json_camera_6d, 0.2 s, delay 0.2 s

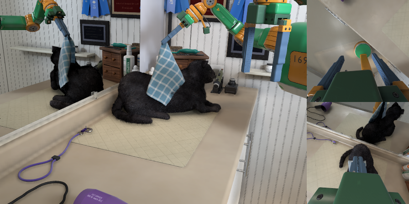R 45 -245 1201, -74 63 24, 6 -28 96, 2. L 227 -66 637, -3 95 31, -39 -30 87, 80. Camera 1357, 3 -95 -31
{"right": {"position": [0.045, -0.245, 1.201], "rotation": [-0.670, -0.723, -0.171, 0.063, -0.285, 0.957], "gripper": 0.002}, "left": {"position": [0.227, -0.066, 0.637], "rotation": [-0.922, 0.097, -0.374, -0.386, -0.296, 0.874], "gripper": 0.080}}

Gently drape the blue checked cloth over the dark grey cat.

{"right": {"position": [0.034, -0.218, 1.268], "rotation": [-0.640, -0.768, -0.031, 0.278, -0.270, 0.922], "gripper": 0.000}, "left": {"position": [0.227, -0.066, 0.637], "rotation": [-0.922, 0.096, -0.375, -0.386, -0.296, 0.874], "gripper": 0.080}}
